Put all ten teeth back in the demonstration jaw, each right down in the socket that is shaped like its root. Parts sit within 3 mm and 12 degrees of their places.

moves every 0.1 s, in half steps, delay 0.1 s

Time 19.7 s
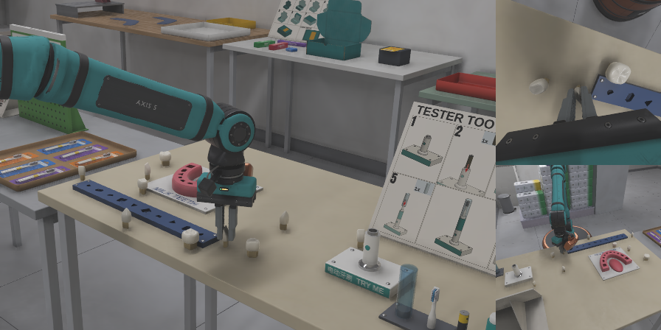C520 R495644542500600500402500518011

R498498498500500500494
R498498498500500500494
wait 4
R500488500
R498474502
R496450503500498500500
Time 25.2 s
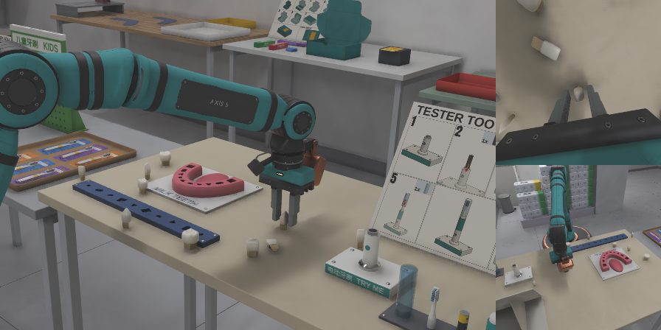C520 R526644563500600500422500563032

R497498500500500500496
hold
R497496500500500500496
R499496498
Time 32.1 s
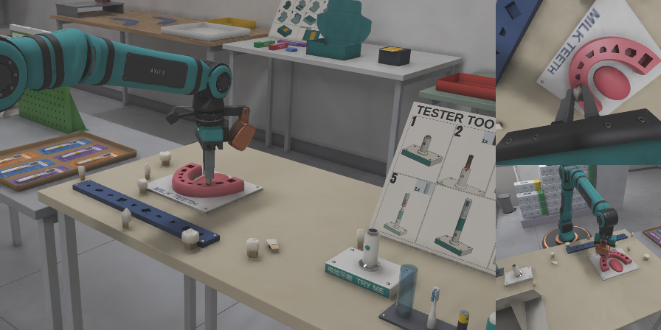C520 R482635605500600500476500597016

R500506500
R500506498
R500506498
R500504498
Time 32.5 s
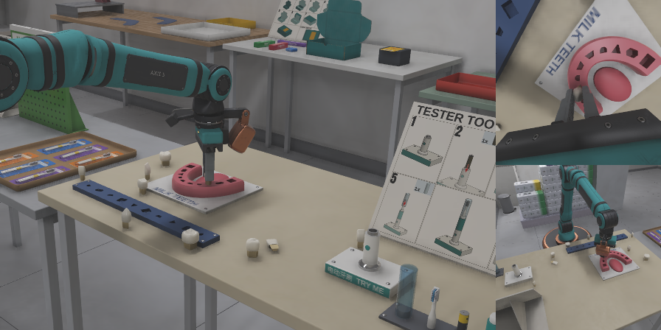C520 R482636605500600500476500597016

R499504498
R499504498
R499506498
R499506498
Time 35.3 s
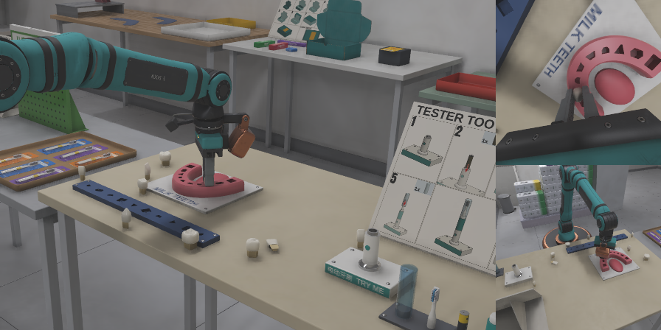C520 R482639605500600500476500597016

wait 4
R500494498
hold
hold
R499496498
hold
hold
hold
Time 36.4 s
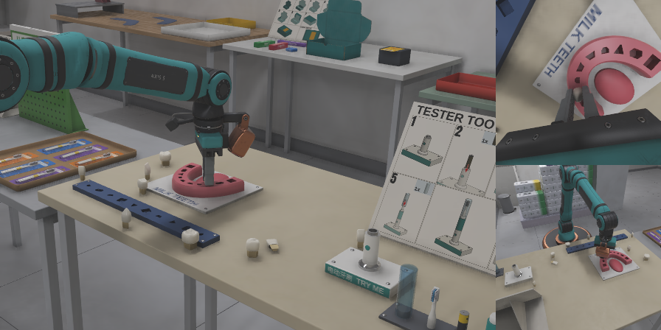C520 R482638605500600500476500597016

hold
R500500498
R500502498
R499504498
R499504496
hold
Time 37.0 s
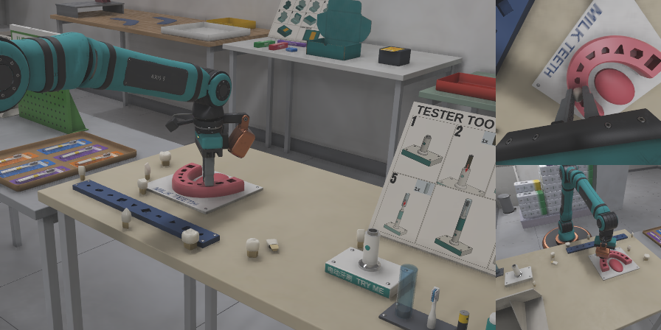C520 R482639605500600500476500597016

R499504498
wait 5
R499500498
R499498498500500502515
R499496498500500502509
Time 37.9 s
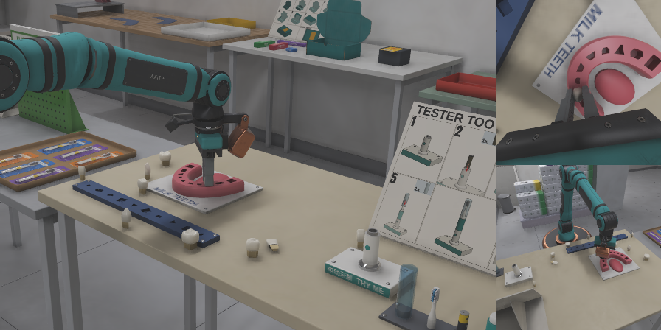C520 R482639605500600500476500597016

hold
hold
hold
R501488496
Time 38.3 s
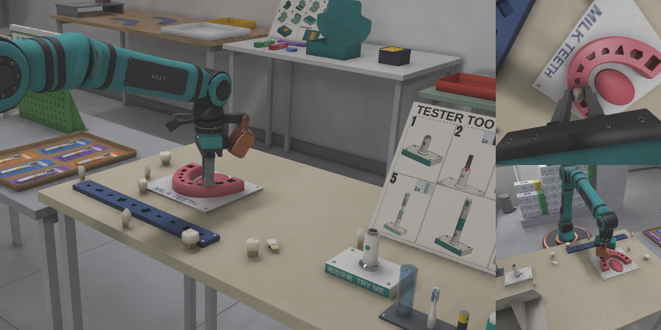C520 R481639605499600500476500597025

R499476496
R501460496
R500448498
R500450498
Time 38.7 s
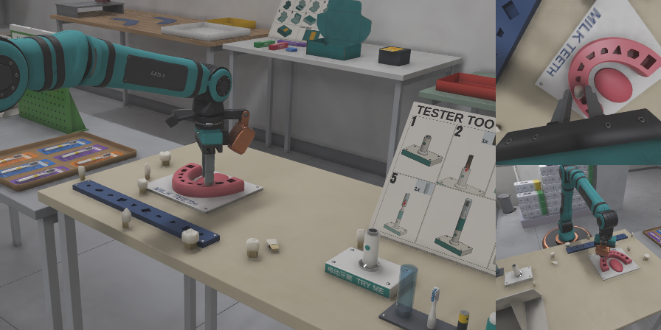C520 R482635605499600500476500597025

R499458496
R499472496
hold
hold
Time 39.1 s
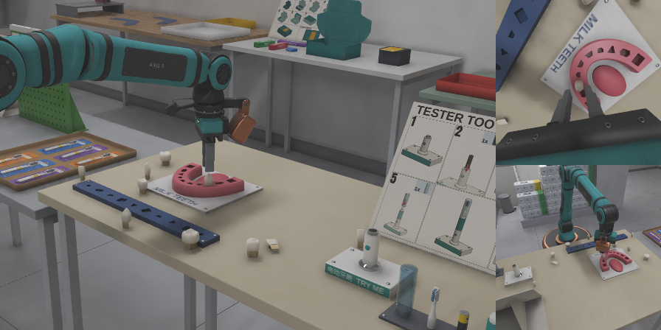C520 R482629604499600500476500597025

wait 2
R501496494500504498500
R507496489501508496500
R513496479502516490500
R522496468503526488500
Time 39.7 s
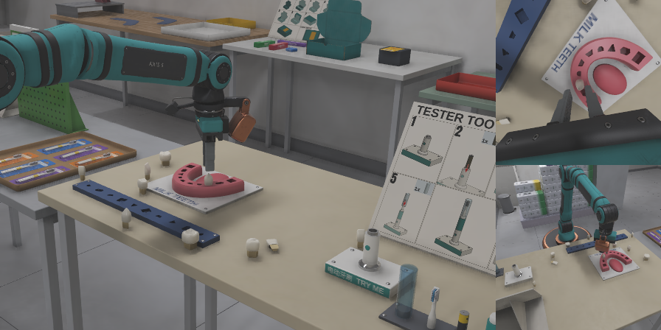C520 R482629604500600500479500598025

R529496457504534482500
R537494449503540480500
R541494444501544478500
R541494440499546478500
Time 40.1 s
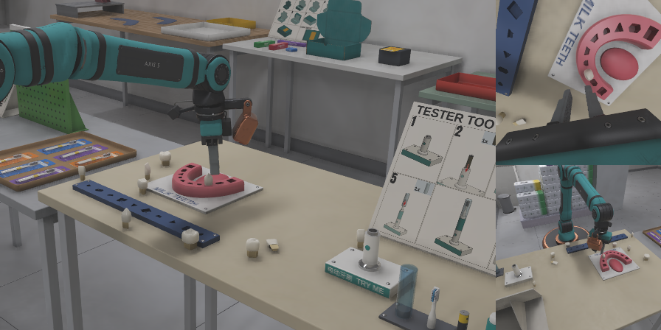C520 R487629597509600501497500600025

R542498440498548478500
R542496439496548476503
R540494438495548477500
R538494439493546477504
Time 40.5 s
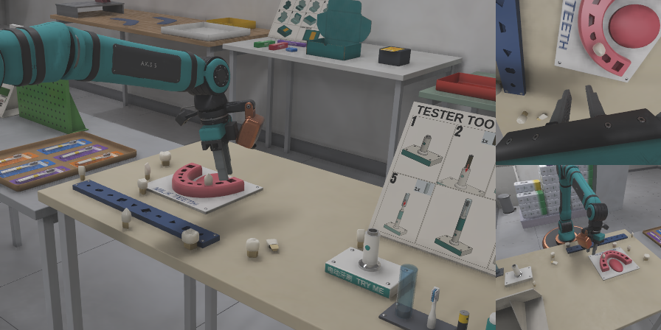C520 R494628588521598495524500597028

R538494437492546477500
R537494438490546478504
R538494436489546481500
R539494435488546481500
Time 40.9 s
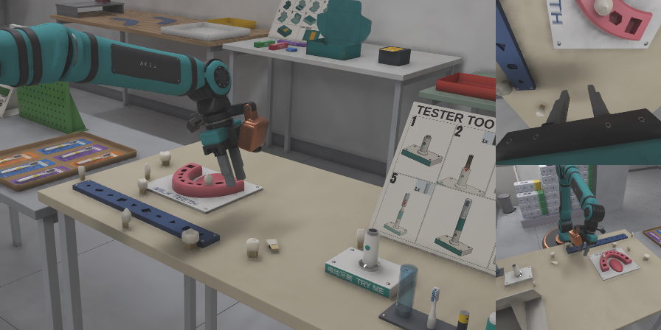C520 R500628578530594484548499588036

R538496435485548483500
R537498433483548483504
R535496434482548484500
R534494434482546484500
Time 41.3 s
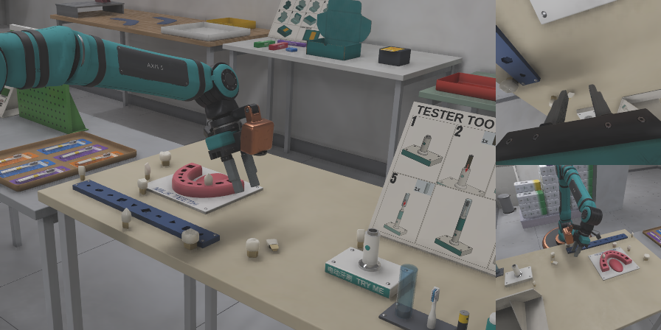C520 R506628568533589469569500572040

R533494434481546485500
R533496433480546486500
R531502434479548487500
R532510432480548490500
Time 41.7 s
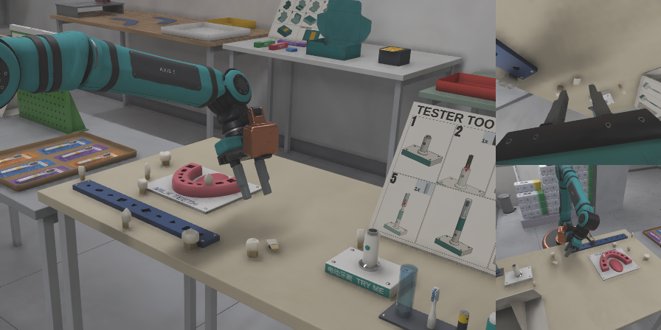C520 R511627558530583452585499552040

R529520434480546491500
R527532437478544494500
R523540447481538495500
R518548457484532497500
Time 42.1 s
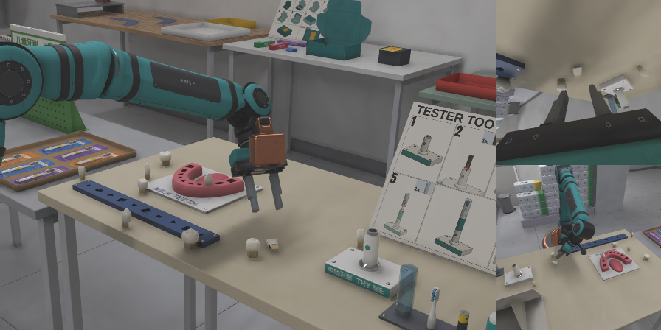C520 R516631547519576437596499529040

R511550472488522497500
R506548483
R502540490496506499500
R501528496
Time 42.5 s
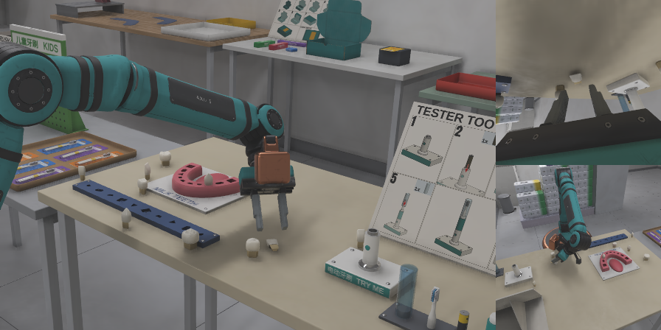C520 R518639543512571431599499517040

R500516498
hold
hold
R498498498
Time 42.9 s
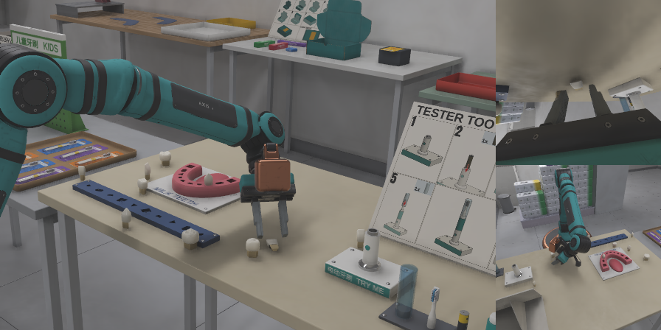C520 R519642543512571430599500516040

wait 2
R498498498500500500503
R500500498
R501504496500500500496
R501506496
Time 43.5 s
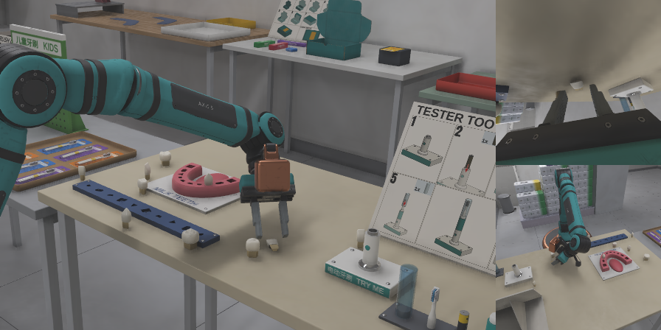C520 R519643543512571430599500516040

R501508496500500502496
R501508496
R500510498500500500497
R498510498
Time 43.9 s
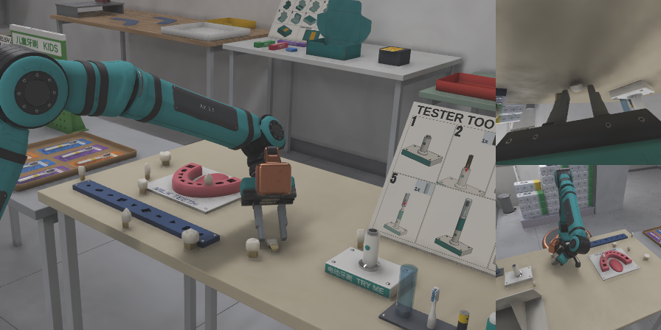C520 R519644542511571430599500516032

R498508500
R498506500
hold
hold
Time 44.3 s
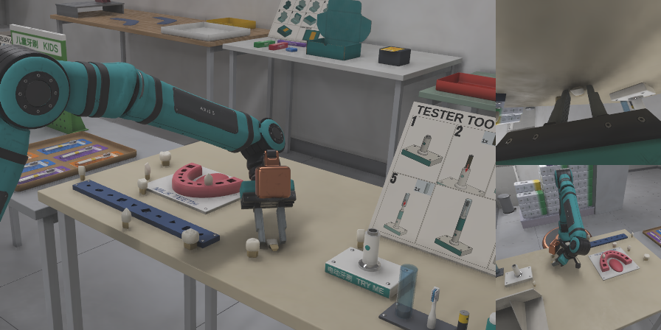C520 R519646542511571430599500516032

R498498498500500500503
hold
R498498498500500500497
hold
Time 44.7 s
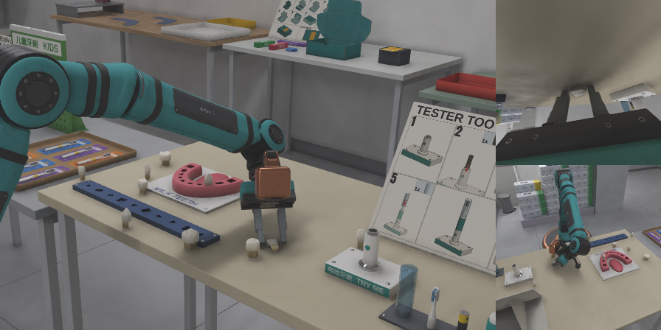C520 R519646542511571430599500516034

hold
hold
R500498498502500500496
hold
R500498498500500500496
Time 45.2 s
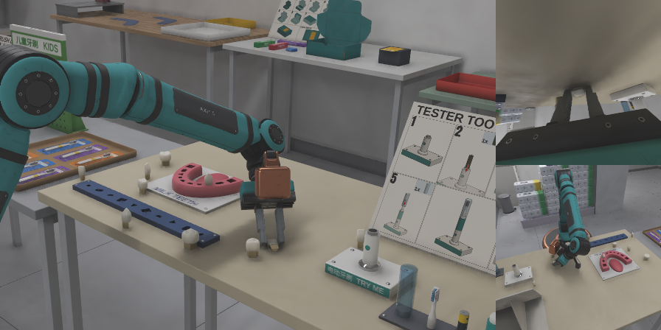C520 R519646542511571430599500516026

hold
R498498500500500500496
hold
hold
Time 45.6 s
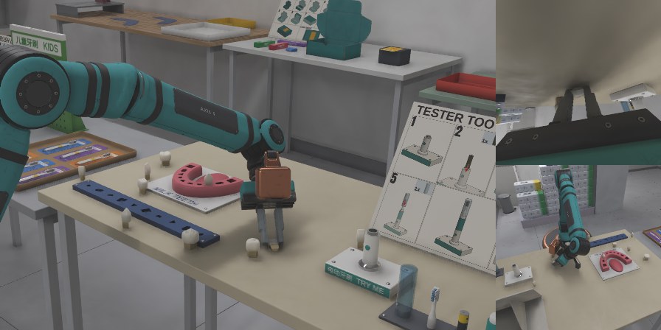C520 R519646542511571430599500516021

hold
R498498498500500500496
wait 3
R500496498
R500494498
R500492498
R498492498
hold
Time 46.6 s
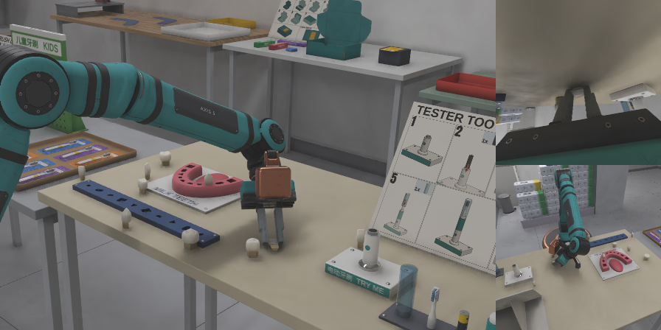C520 R519646542511571430599500516021

hold
hold
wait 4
R500484500
R498472500
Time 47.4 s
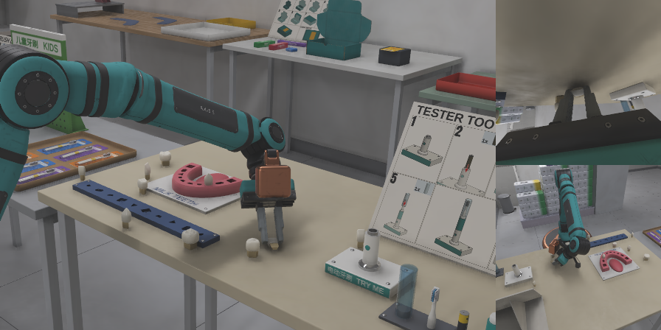C520 R519645542511571430599500516021

R498452502
R493438503504502501500
R488426510510504501500
R481420521518506503500
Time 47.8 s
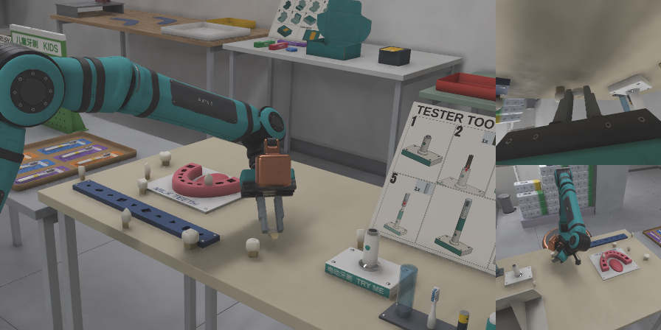C520 R518638543511572431599500516021

R469426536528510504500
R457438547536514503500
R451460554542516503500
R448478559544516502500
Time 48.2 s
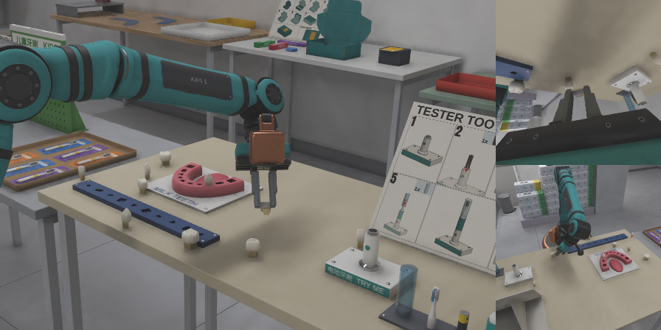C520 R514627549506581442599500510021

R447490560546516502500
R448498563548518501500
R448500562550518500500
R447502563550518499500
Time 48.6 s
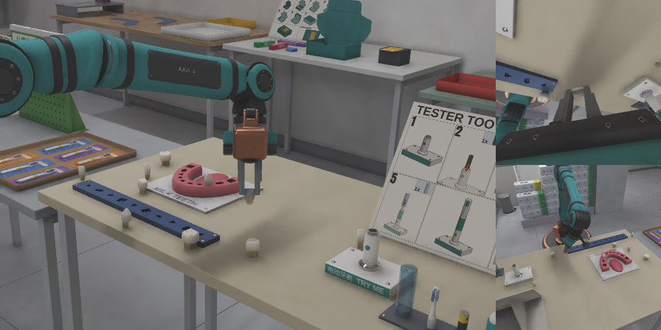C520 R505626559501593464600499501021

R447502563550518497500
R448500566548518496500
R450500565548518495500
R451496566548516494500
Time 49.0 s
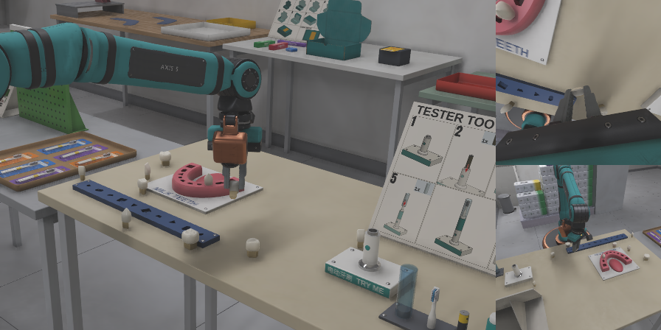C520 R497626569501599489600498490021

R451496564549516493500
R448494563549516491500
R449496563549518490500
R450496564547518490500
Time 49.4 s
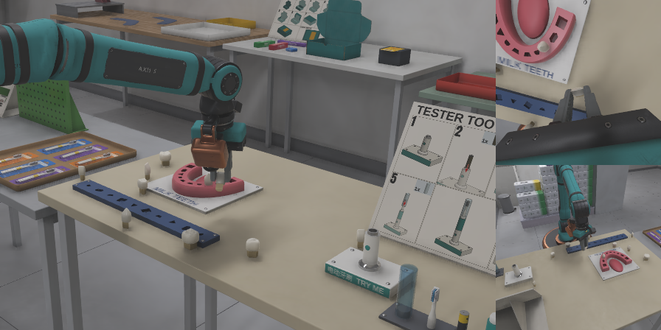C520 R489626580505599515598498481021

R452496563547518488500
R453494564546516487500
R454492561548516486500
R455490561548516484500
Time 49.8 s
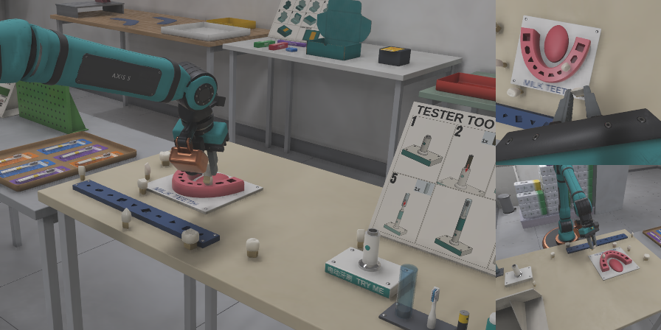C520 R482626590514591538596498471021

R454490560545518484500
R456492557543518484500
R461500550539514484500
R468512540531512486500
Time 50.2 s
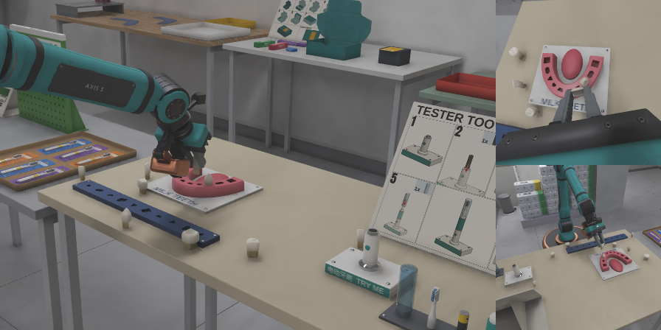C520 R475625600526578557592498461021

R477522527522508491500
R485528515515506494500
R492528506
R496524502
